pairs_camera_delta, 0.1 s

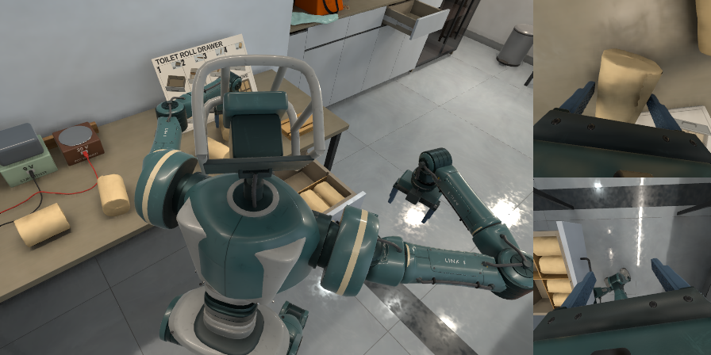R 422 93 1037, -1 64 77, 76 51 -41, 98. L -149 -221 1407, -11 58 81, -96 14 -23, 91. Base. Camera 1727, 7 -69 -72

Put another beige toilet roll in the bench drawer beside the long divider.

L: position x=+0 y=+0 z=+0 grip=-1
